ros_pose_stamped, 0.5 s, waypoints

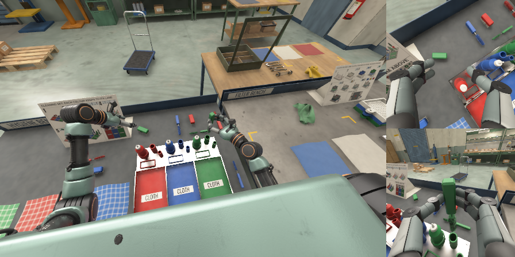R 501 -179 273, 89 42 -18, 42 -91 -1, 17, tips 0 -18 145, 12 15 146, -12 15 146. L 575 254 249, 43 -30 -85, -58 -82 0, 61, tips 0 40 145, 12 -38 146, -12 -39 146. Base. Head -10 56. Camera 123 -12 788, 55 -10 -83, -17 -99 0
right_pose: {position: {x: 0.5009, y: -0.1789, z: 0.2731}, orientation: {x: -0.749, y: -0.163, z: -0.626, w: 0.143}}
right_gripper: {position: 0.0167}
right_thumb: {thumb_x: 0.0000, thumb_y: -0.0185, thumb_z: 0.1450}
right_index: {index_x: 0.0115, index_y: 0.0152, index_z: 0.1457}
right_middle: {middle_x: -0.0115, middle_y: 0.0155, middle_z: 0.1465}
left_pose: {position: {x: 0.5751, y: 0.2543, z: 0.2494}, orientation: {x: 0.916, y: -0.292, z: 0.263, w: 0.082}}
left_gripper: {position: 0.0615}
left_thumb: {thumb_x: 0.0000, thumb_y: 0.0399, thumb_z: 0.1450}
left_index: {index_x: 0.0115, index_y: -0.0385, index_z: 0.1463}
left_middle: {middle_x: -0.0115, middle_y: -0.0388, middle_z: 0.1462}
base: {forward: 0.0000, left: 0.0000, turn_left: 0.000}
head: {pan: -0.173, tilt: 0.979}

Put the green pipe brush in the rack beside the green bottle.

right_pose: {position: {x: 0.5013, y: -0.1780, z: 0.2331}, orientation: {x: -0.752, y: -0.162, z: -0.622, w: 0.144}}
right_gripper: {position: 0.0022}
right_thumb: {thumb_x: 0.0000, thumb_y: -0.0039, thumb_z: 0.1396}
right_index: {index_x: 0.0115, index_y: 0.0037, index_z: 0.1410}
right_middle: {middle_x: -0.0115, middle_y: 0.0021, middle_z: 0.1415}
left_gripper: {position: 0.0617}
left_thumb: {thumb_x: 0.0000, thumb_y: 0.0401, thumb_z: 0.1450}
left_index: {index_x: 0.0115, index_y: -0.0387, index_z: 0.1463}
left_middle: {middle_x: -0.0115, middle_y: -0.0391, middle_z: 0.1463}
base: {forward: 0.0000, left: -0.0001, turn_left: 0.000}
